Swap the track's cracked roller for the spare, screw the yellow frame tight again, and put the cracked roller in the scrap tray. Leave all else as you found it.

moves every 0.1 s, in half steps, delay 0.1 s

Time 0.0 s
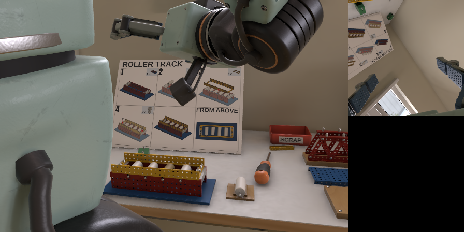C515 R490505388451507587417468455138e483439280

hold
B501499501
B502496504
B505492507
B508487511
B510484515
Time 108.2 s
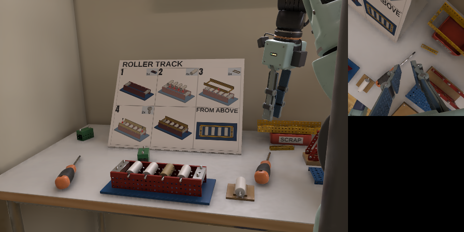C515 R560552445491599512577499563028e538450362

R417502443498534499500
R416502445498534499500
R415502446500536500500
R413502450502536501500
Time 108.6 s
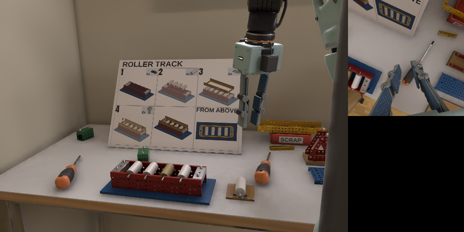C515 R542552432495599515591499541028e535445345

R411504451502536501500
R411504453502534501500
R411502455502534501500e492498468
R409502454502536501500
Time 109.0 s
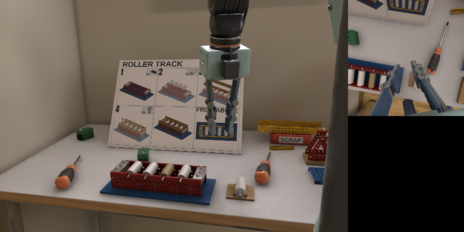C515 R522553422499598518599498515028e537442334

R409504454502536501500
R411506455504534502500
R411510458505534503500
R423528469505530503500
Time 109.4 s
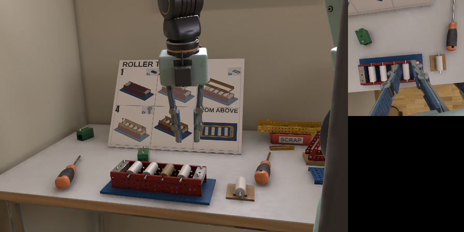C515 R502554412504598520599499488028e532442329

R445548483504522502500
R471550495501512503500
R494538503
R503520504499500502500
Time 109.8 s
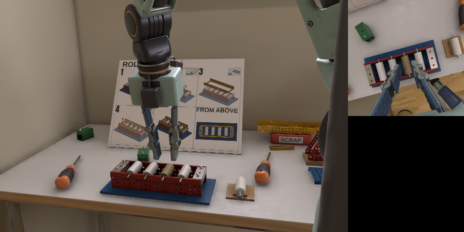C515 R492563409506597522597500474028e519447326

hold
R500500500
hold
R500502500
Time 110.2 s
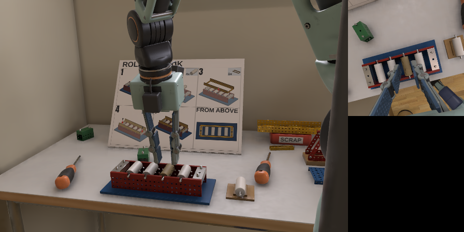C515 R492565409506597522597500474028e517448327

R500510500
R501520503
R501526503
R500528500
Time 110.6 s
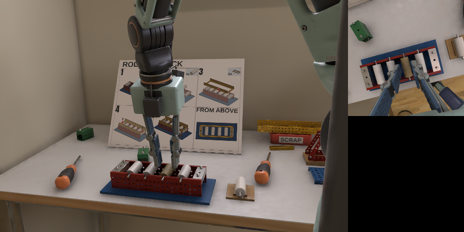C515 R492568410506597522597500475028e516448328

R500524500
R500520500
R500510500
hold
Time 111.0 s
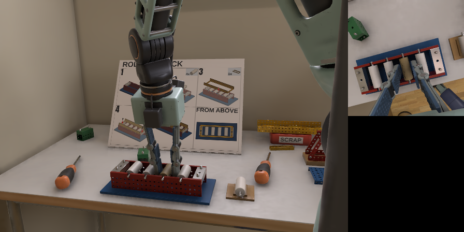C515 R492573410506597522597500474028e512450330

hold
R500500500500500500484
hold
hold
hold
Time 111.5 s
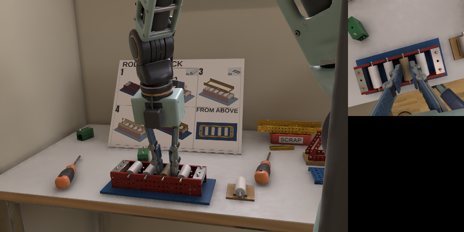C515 R492573410506597522597500474021e512450330

hold
hold
R500498500
R500490500
R500482500
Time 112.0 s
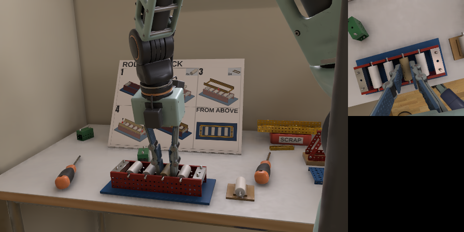C515 R492573410506597522597500474021e512450330

R500476500
R499474502e509494489
R500476500
R500482500
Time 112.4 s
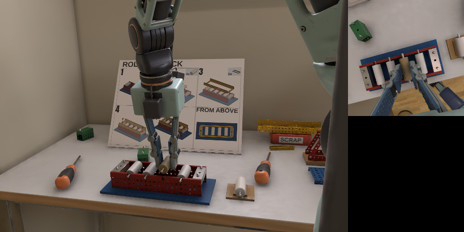C515 R492567410505597522597500474021e515449328

R500490500
hold
R500500500
hold
R500492500
